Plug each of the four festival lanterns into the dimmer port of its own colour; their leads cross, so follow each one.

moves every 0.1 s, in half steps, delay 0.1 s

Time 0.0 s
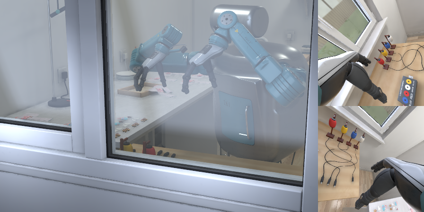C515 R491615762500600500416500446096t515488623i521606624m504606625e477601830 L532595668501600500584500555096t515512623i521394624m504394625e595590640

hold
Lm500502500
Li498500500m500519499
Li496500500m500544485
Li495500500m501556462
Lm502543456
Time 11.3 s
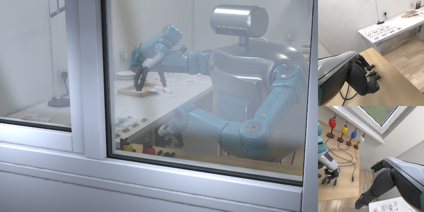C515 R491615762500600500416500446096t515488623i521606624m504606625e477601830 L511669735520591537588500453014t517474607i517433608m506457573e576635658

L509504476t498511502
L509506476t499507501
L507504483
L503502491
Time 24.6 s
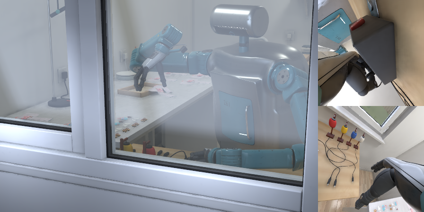C515 R491615762500600500416500446096t515488623i521606624m504606625e477601830 L520666683408528528471502404001t517465606i518443608m506457568e625645651

L503502501t502491496i502510495m500499498
Li502510494m500500497
L502502499t502490495i502511494m500500497
Lm500500497
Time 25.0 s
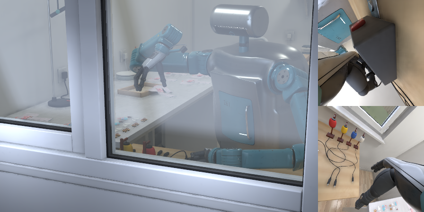C515 R491615762500600500416500446096t515488623i521606624m504606625e477601830 L520666683408528528471502404001t517465606i519444608m506456565e626645651

L502504499
Lm500499499
L502506499
L500508500
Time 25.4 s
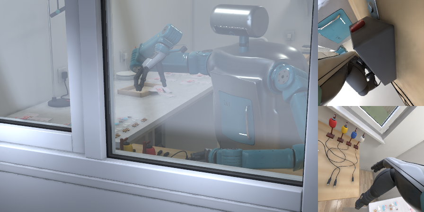C515 R491615762500600500416500446096t515488623i521606624m504606625e477601830 L520666683408528528471502404001t517465606i518444609m506455563e626645651

L500508500
L500508500
hold
hold
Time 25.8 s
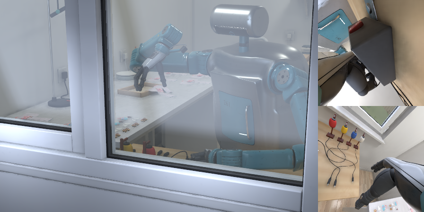C515 R491615762500600500416500446096t515488623i521606624m504606625e477601830 L520666683408527528471502404001t516465606i518444609m506455563e626645652

Lt502493497i502508496
Lt501497499i501503499
Lt500501500i500499500
L499504498t500502500
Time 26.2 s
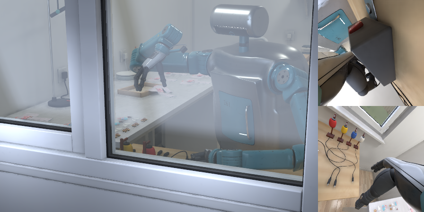C515 R491615762500600500416500446096t515488623i521606624m504606625e477601830 L521666683408528528471502404001t516465606i519444609m506455563e626645652

Lt500503500i499498499
Lt500503500i499498499
Lt500506501i499493499m500501502
Lt501503501i499493500m500501505
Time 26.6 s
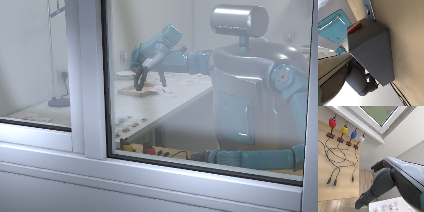C515 R491615762500600500416500446096t515488623i521606624m504606625e477601830 L521667683408528528471502404006t516468606i518441608m506455563e626645652

Li499495500m500502507
Li500499500m500501507
Lm500500506
Lt501500500
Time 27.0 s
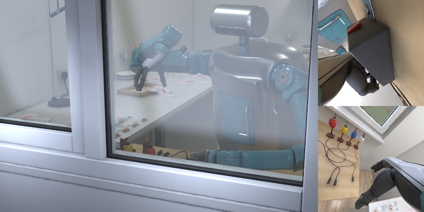C515 R491615762500600500416500446096t515488623i521606624m504606625e477601830 L520667683408528528471502404010t517471607i517435608m506457571e626645652

L500498500
L498496501499500496500m500500501
L497494499495500491500
L497492499494500489500
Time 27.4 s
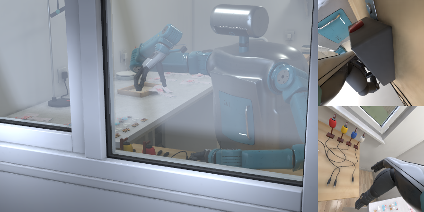C515 R491615762500600500416500446096t515488623i521606624m504606625e477601830 L520666683409529528471502404010t518471607i518435608m506456573e626645651

L498492501494500489500m500500501
L498492501494500487500
L497492499494500489500
L498496501496502493500
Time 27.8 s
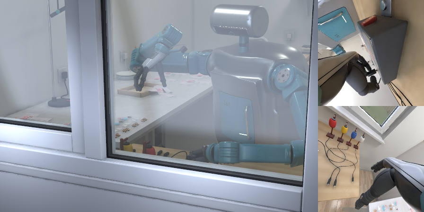C515 R491615762500600500416500446096t515488623i521606624m504606625e477601830 L520665682411538526472500404010t518471607i518435608m506457574e624642649

L500498500
hold
hold
L498496501
L499494503
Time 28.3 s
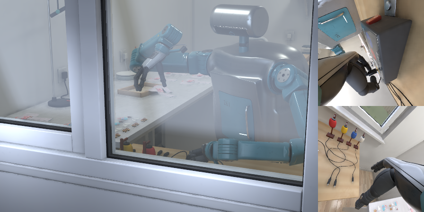C515 R491615762500600500416500446096t515488623i521606624m504606625e477601830 L520665682412540527471500404010t518471607i518435608m506457574e623641648

hold
L500498500
hold
hold
hold
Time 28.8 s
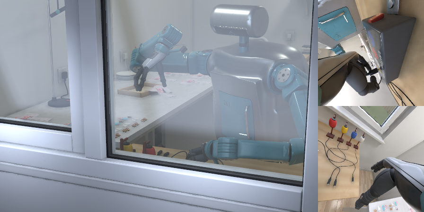C515 R491615762500600500416500446096t515488623i521606624m504606625e477601830 L520664683412540527471500404010t518471607i518435608m506457574e623640648

Lt500499500i500501500
Lt500496498i500504498m500500499
Lt500498500i500503500m499500500
Lt500497499i500503499m500500499
Lt500493497i501506497m500500497
Lt500501500i500501500m500500501
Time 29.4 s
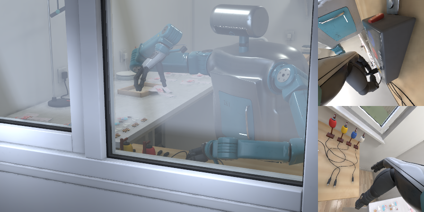C515 R491615762500600500416500446096t515488623i521606624m504606625e477601830 L520664683412540527471500404006t518468606i518438607m506457574e623640648

Lt500499499i500503499m500500499
Lt501496499i501506498m500500498
Lt501489496i502511495m500500497
Lt501490496m500500497
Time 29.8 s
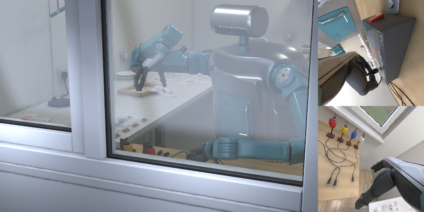C515 R491615762500600500416500446096t515488623i521606624m504606625e477601830 L520664683412540527471500404001t518465605i519442606m506457571e623640648

Lt501490496i502510496m500500497
Lt501490495i502510495m500500497
Lt501489495i502511495m500500497
Lm500500497
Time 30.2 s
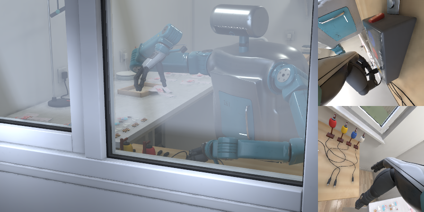C515 R491615762500600500416500446096t515488623i521606624m504606625e477601830 L520664683412540527471500404000t518464605i519443607m506457568e623640648

Lm500500497
hold
Lm500499498
hold
L500502500
L500506500
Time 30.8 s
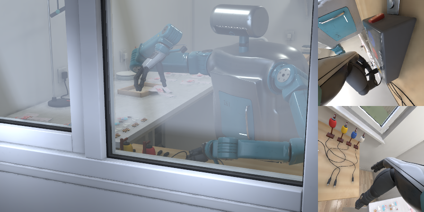C515 R491615762500600500416500446096t515488623i521606624m504606625e477601830 L520664683412540527471500404000t518464605i519443607m506456564e623640648

L500508500
L498508501
L498510501
L500512500
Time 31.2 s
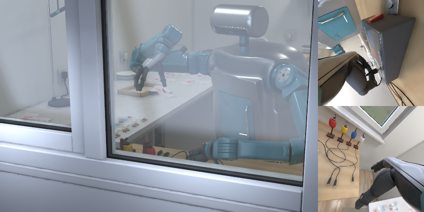C515 R491615762500600500416500446096t515488623i521606624m504606625e477601830 L520664683412540527471500404000t517463605i519443607m506456563e623641648

L500512500
hold
hold
Lt503488493i503513492m500499499
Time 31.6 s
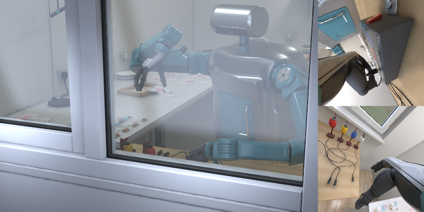C515 R491615762500600500416500446096t515488623i521606624m504606625e477601830 L520665683412540526471500404000t517463605i519443607m506456563e623641648

L498510501t503487493i503514492
hold
L499512498
hold
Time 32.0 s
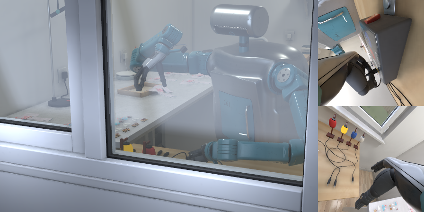C515 R491615762500600500416500446096t515488623i521606624m504606625e477601830 L519665683412540526471500404000t517463605i518443607m506455563e623641648

L499512498
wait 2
L499508498t503489495i503512493
L499506498t503492496i502510494
L499504498t503494498i502508496
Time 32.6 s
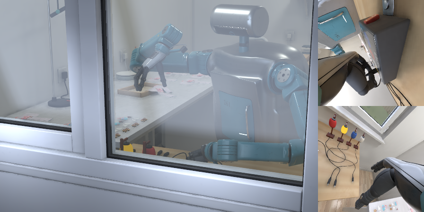C515 R491615763500600500416500446096t515488623i521606624m504606625e477601830 L519665683412540527471500404000t517463605i518443607m506455563e623641649

L499502498t502495498i501507497
L499500498t501496499i501506498
L497498499t501497499i501505498
hold
